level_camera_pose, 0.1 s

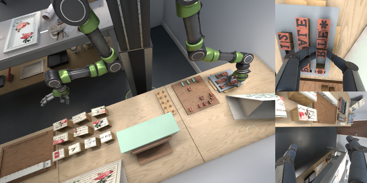R -624 716 306, -67 65 -36, -57 -76 -31, 126, tips 0 -75 146, 12 74 147, -12 74 147. L 656 905 500, 2 100 5, 31 4 -95, 23, tips 0 21 145, 12 -20 146, -12 -19 147. Base. Camera 1799, -9 89 45, 100 10 0
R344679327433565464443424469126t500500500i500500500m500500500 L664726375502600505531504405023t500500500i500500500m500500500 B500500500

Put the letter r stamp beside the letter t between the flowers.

L665726375502600505531504405008t500492498i500507498m500506498
